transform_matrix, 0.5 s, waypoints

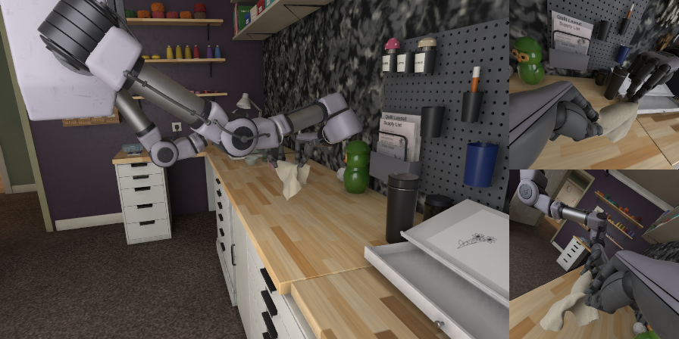R 604 -10 253, -4 43 -90, -12 89 43, 0, tips 15 37 125, 21 50 125, 5 49 125, -12 42 59, -27 39 53. L 583 105 223, -17 -75 -64, -98 19 5, 0, tips 14 -39 126, 21 -50 126, 5 -48 126, -12 -41 59, -27 -39 53. Base. Camera 76 -855 495, 38 89 -26, 91 -40 -4
right matrix: -0.993 -0.116 -0.036 0.604 -0.120 0.893 0.434 -0.010 -0.018 0.435 -0.900 0.253; gripper: 0.000; thumb: 0.015 0.037 0.125; index: 0.021 0.050 0.125; middle: 0.005 0.049 0.125; ring: -0.012 0.042 0.059; little: -0.027 0.039 0.053
left matrix: -0.082 -0.981 -0.173 0.583 -0.638 0.185 -0.747 0.105 0.765 0.049 -0.642 0.223; gripper: 0.000; thumb: 0.014 -0.039 0.126; index: 0.021 -0.050 0.126; middle: 0.005 -0.048 0.126; ring: -0.012 -0.041 0.059; little: -0.027 -0.039 0.053
base: 0.000 0.000 0.000

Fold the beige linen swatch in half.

right matrix: -0.993 -0.116 -0.035 0.611 -0.119 0.893 0.433 0.002 -0.019 0.434 -0.901 0.240; thumb: 0.016 0.047 0.123; index: 0.021 0.044 0.124; middle: 0.005 0.047 0.124; ring: -0.011 0.041 0.059
left matrix: -0.184 -0.976 -0.116 0.594 -0.844 0.218 -0.490 0.119 0.504 0.008 -0.864 0.249; thumb: 0.015 -0.050 0.122; index: 0.020 -0.044 0.124; middle: 0.005 -0.044 0.124; ring: -0.011 -0.041 0.059; little: -0.027 -0.039 0.054
